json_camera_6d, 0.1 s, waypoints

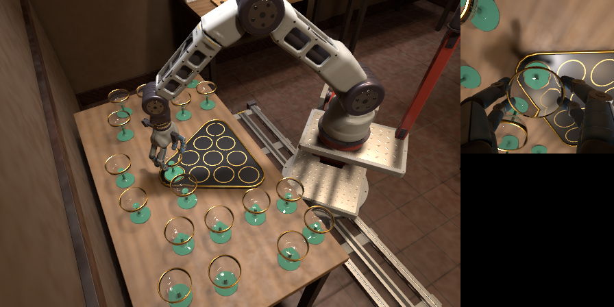R -208 11 1100, 3 67 75, 53 -64 56, 73, tips 18 -47 147, 18 42 147, -18 41 147, -18 -45 147. Base. Camera 927, -2 -67 -75
{"arm": {"position": [-0.208, 0.011, 1.100], "rotation": [-0.850, -0.377, 0.367, 0.526, -0.644, 0.556], "gripper": 0.073, "thumb": [0.018, -0.047, 0.147], "index": [0.018, 0.042, 0.147], "middle": [-0.018, 0.041, 0.147], "ring": [-0.018, -0.045, 0.147]}, "base": [0.000, 0.000, 0.000]}

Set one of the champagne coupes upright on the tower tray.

{"arm": {"position": [-0.208, 0.012, 1.101], "rotation": [-0.850, -0.378, 0.366, 0.526, -0.644, 0.556], "gripper": 0.058, "thumb": [0.018, -0.045, 0.147], "index": [0.018, 0.033, 0.146], "middle": [-0.018, 0.033, 0.146], "ring": [-0.018, -0.032, 0.146]}, "base": [0.000, 0.000, 0.000]}
